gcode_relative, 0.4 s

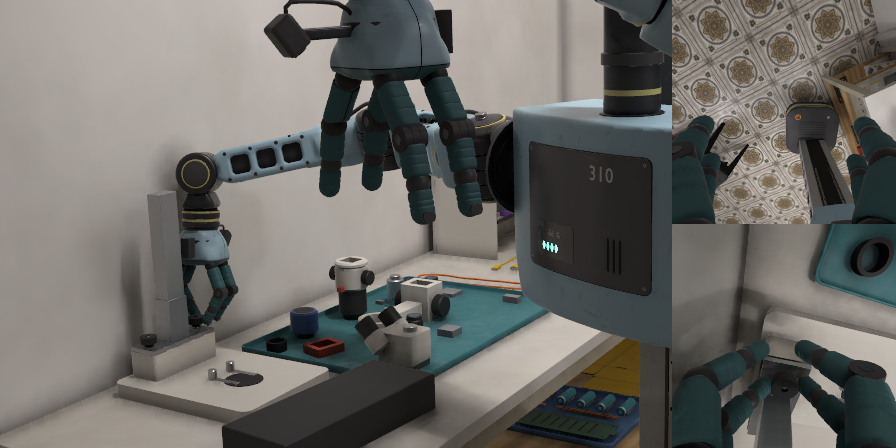R 317 -678 86, 11 9 -99, -66 75 0, 20, tips 18 -19 131, 19 17 131, -19 20 132, -19 -19 132. L 494 237 430, 0 0 -100, 0 -100 0, 112, tips 19 66 131, 19 -66 131, -19 -66 131, -19 66 131. Base. Camera 887 901 567, -45 -87 -20, -88 47 -5

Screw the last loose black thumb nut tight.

T1 G91 G1 X-4.2 Y8.5 Z-0.6 A0.2 B0.2 C-27.0 S2.1
T1 M100 (thumb) 0.0 8.9 -3.5
T1 M100 (index) 0.0 -13.3 -5.4
T1 M100 (middle) 0.0 -12.8 -6.2
T1 M100 (ring) 0.0 13.7 -6.2
